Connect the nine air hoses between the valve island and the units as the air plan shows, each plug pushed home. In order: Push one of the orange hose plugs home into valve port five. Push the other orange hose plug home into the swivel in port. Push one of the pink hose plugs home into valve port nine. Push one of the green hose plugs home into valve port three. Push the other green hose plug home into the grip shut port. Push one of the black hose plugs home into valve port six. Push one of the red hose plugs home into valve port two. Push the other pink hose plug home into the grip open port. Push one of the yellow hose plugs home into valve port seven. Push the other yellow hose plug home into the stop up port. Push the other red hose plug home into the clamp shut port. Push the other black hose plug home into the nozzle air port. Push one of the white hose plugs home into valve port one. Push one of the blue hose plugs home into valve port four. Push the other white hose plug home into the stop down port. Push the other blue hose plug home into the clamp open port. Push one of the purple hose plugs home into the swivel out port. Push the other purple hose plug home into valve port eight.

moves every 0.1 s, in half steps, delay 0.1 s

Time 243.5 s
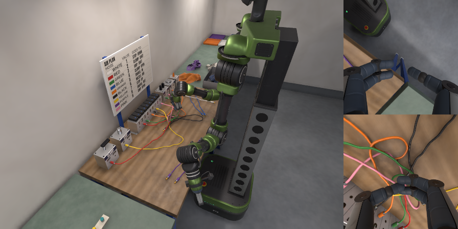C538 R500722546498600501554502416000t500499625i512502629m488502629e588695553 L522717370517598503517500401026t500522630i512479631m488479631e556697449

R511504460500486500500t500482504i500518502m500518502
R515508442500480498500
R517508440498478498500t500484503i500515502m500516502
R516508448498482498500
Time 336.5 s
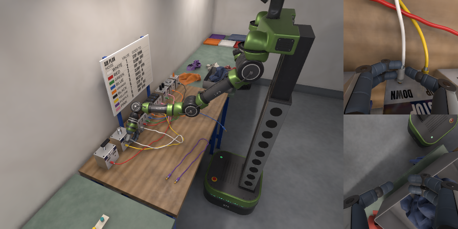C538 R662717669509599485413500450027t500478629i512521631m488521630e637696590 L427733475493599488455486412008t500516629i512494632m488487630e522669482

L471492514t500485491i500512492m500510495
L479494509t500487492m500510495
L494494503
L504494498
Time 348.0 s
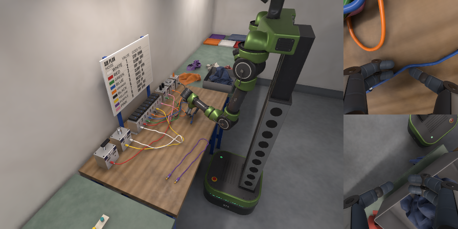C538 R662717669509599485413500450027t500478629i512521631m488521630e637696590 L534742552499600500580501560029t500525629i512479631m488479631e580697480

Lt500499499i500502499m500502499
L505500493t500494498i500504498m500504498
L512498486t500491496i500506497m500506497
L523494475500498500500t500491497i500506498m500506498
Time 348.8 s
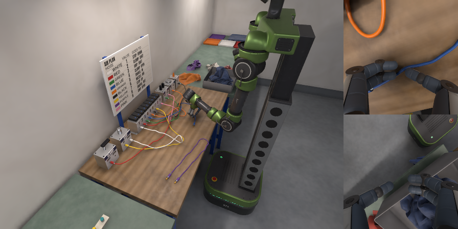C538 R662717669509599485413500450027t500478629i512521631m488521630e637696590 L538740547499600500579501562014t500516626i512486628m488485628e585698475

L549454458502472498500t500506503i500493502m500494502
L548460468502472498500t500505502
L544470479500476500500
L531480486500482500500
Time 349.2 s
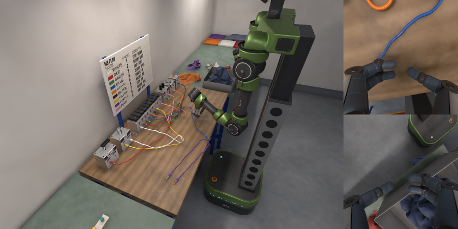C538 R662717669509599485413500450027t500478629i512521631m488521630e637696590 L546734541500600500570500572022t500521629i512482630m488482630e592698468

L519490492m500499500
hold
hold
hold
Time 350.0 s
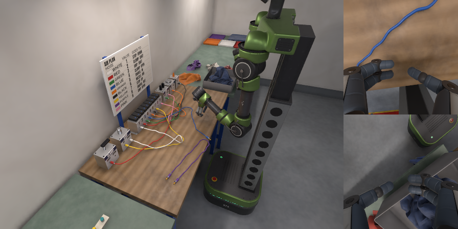C538 R662717669509599485413500450027t500478629i512521631m488521630e637696590 L550728539500600501565499576026t500522629i512479631m488479631e595698464

L574454465503536496500
L569472467501534494500
L547488476500524496500
hold
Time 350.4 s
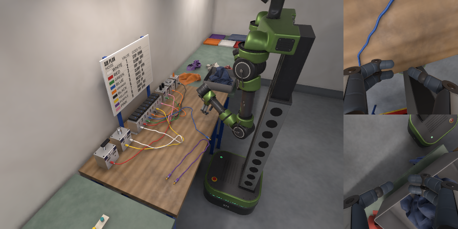C538 R662717669509599485413500450027t500478629i512521631m488521630e637696590 L561722534502600502578497563026t500522629i512479631m488479631e598697460

hold
hold
hold
B500501500
B500508500
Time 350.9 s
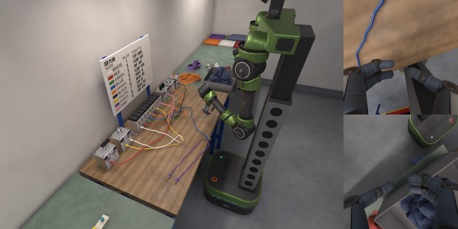C538 R662717669509599485413500450027t500478629i512521631m488521630e637696590 L563721533503600502580497560026t500522629i512479631m488479631e599697459

B499522500
B499538500
B498551500
B498558500
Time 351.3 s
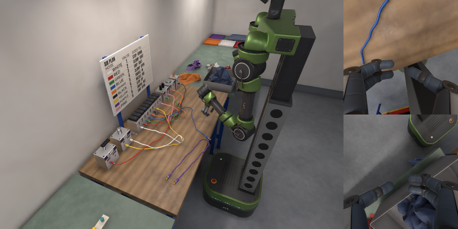C538 R659718663508598485413500450027t500478629i512521631m488521630e634696582 L560721527502600501580497560026t500522629i512479631m488479631e596697452

B498560500
B498556500
L505498505500500500500 B498548500
L505498505 B499535500
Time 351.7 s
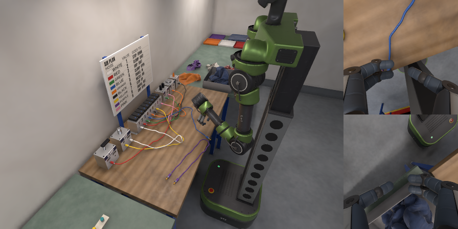C538 R649716638509599486413500450027t500478629i512521631m488521630e625696560 L550721502503600502580496560026t500522629i512479631m488479631e586697430

B499520500
L503500506
hold
hold
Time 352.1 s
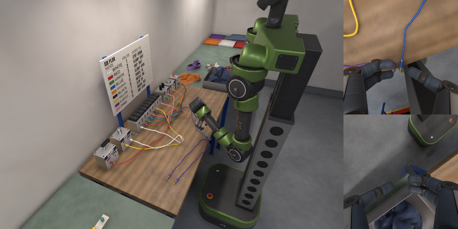C538 R645716629509599486413501450027t500478629i512521631m488521630e621696551 L546721493503600503580496560026t500522629i512479631m488479631e582697420

hold
hold
hold
L510528485499500504500t500495500i500505500m500505500
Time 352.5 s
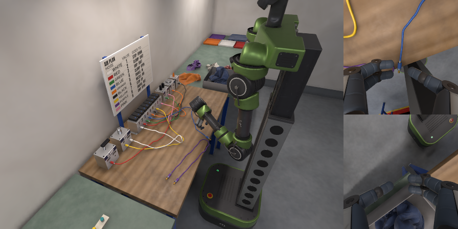C538 R645717631509599485413500450027t500478629i512521631m488521630e621696551 L547721495503600502580496560026t500522629i512479631m488479631e582697421

L522556479495502509500
L529580470493502511500i500505500m500505500
L530586468493502511500t500495500i500505500m500505500
L528578468493502511500t500498499i500502499m500502499
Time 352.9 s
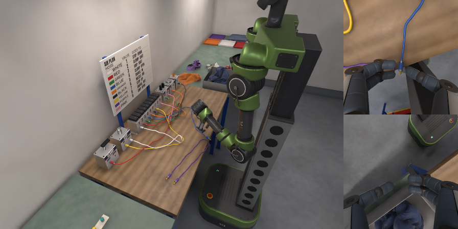C538 R645717630509599485413500450027t500478629i512521631m488521630e621696551 L549728492500600500580500560017t500517629i512484631m488484631e585696416

L523562473495502509500t500494497i500505498m500505498
L516548480497502506500t500499499i500501499m500501499
L509536489t500495498i500504499m500504499
Lt500501501i500500501m500500501
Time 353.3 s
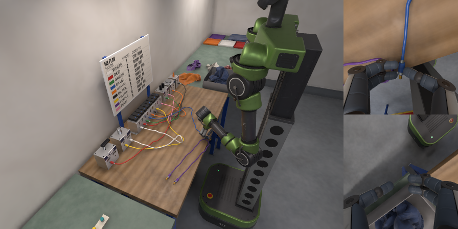C538 R645717630509599485413500450027t500478629i512521631m488521630e621696551 L552739488495600497581506559008t500513627i512488629m488488630e589694408

L502510498t500497499i500503499m500503499
Lt500502503i500499501m500499501
Lt500502503i500499501m500499501
Lt500503503
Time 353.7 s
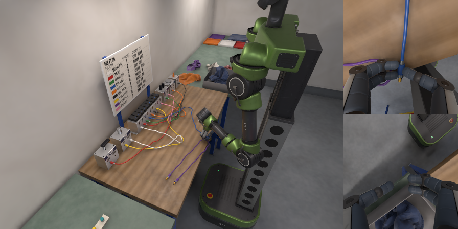C538 R645717630509599485413500450027t500478629i512521631m488521630e621696551 L553742487494600496581507559006t500512627i512488630m488488630e589693407

Lt500502502i500499501m500499501
hold
L499502504i500500501
L498504516
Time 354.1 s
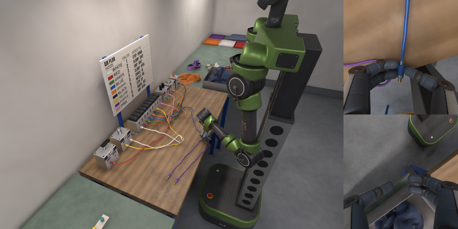C538 R645717630509599485413500450027t500478629i512521631m488521630e621696551 L553742487494600496581507559011t500515630i512487631m488487631e589693407

L495504529
L494504537
L493504541m500501500
L493502541i500501499
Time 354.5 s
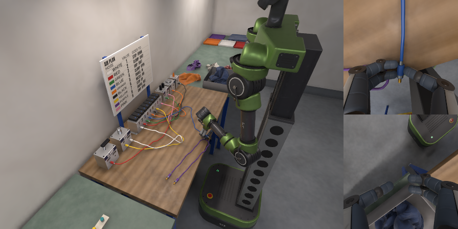C538 R645717630509599485413500450027t500478629i512521631m488521630e621696551 L552742492494600496581507559010t500514630i512486632m488487631e587694410

L493502541t500500501i500502499
L493502541
L494502535i500502499
L497502523t500501501m500502500
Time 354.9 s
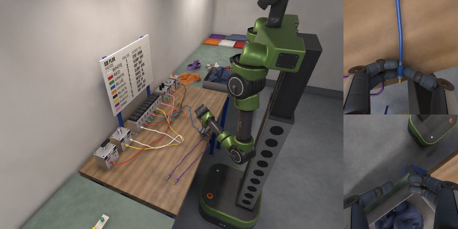C538 R645717630509599485413500450027t500478629i512521631m488521630e621696551 L551742498494600496581507559010t500513630i512486631m488487631e583696415

hold
Li500503499
Lm500501499
Li500503498
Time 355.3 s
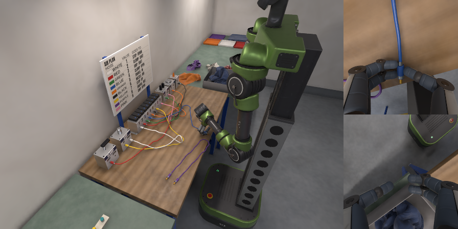C538 R645717630509599485413500450027t500478629i512521631m488521630e621696551 L551742500494600496581507559010t500514630i512487631m488487631e581697417

L500502500t500505500i500499498m500497499
L500500500t500509500i500495498m500493499
L500498498502500498500t500510500i500494499m500492499
L501492496507500491500t500509500m500495500
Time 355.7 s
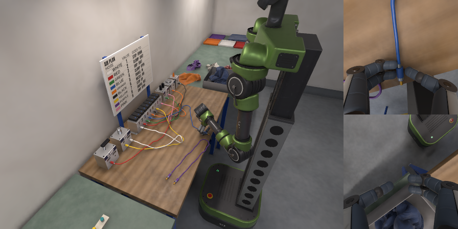C538 R645717630509599485413500450027t500478629i512521631m488521630e621696551 L551742500494600496581507559017t500518629i512485629m488484630e581697417

L501490494512500482500i500497501
L501494494512500484500t500501500
L499504494509500489500t500497500
L500512496t500496500
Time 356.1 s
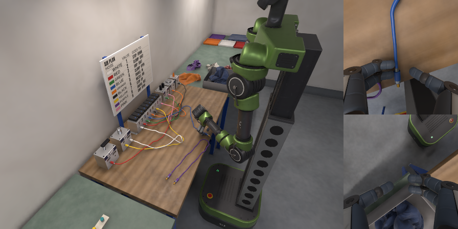C538 R645717630509599485413500450027t500478629i512521631m488521630e621696551 L551741500502600502581498559027t500524629i512481630m488480630e583696417

L500514498
L500510498
hold
Lm500500501
Li500500501
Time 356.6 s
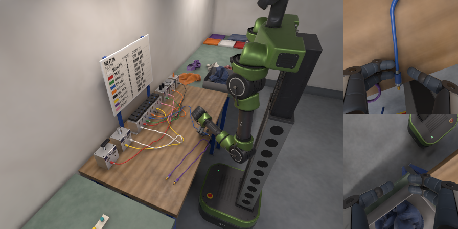C538 R645717630509599485413500450027t500478629i512521631m488521630e621696551 L551743500503600503581496559024t500521629i512481630m488480630e583696417

Lt500499501
hold
L501502496500498500500m500500501
L505498489500492500500
L508496481500486500500
L512494470500482500500
L514498468500482500500
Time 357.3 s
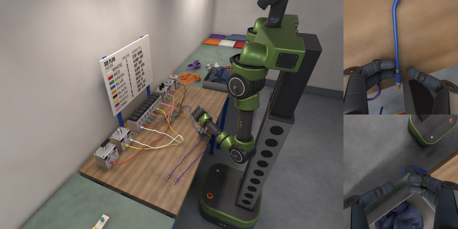C538 R645717630509599485413500450027t500478629i512521631m488521630e621696551 L551743499503600503579496561023t500520630i512481631m488481631e584696416

L511504476
L506510487
hold
Lt500501500
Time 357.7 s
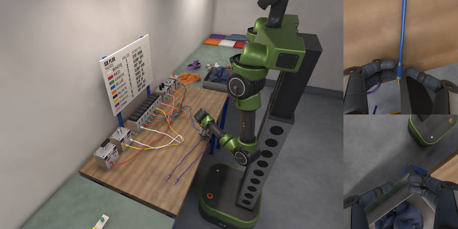C538 R645717630509599485413500450027t500478629i512521631m488521630e621696551 L553743495503600503574496567023t500520630i512481631m488480631e587695411

Lt500501500
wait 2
L503502496
L505498493i500499500
L505500491
L505504493
